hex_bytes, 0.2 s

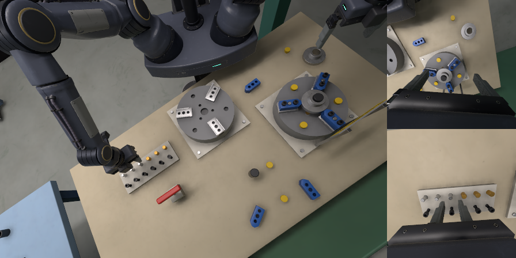R -368 674 83, 1 100 0, 84 0 55, 32. L 328 470 384, 0 100 0, 99 0 14, 110. Base. Camera 763, -18 94 29, 98 19 0

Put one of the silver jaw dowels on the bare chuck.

81C7E88DB800800800B5A800800800800800800000800800800
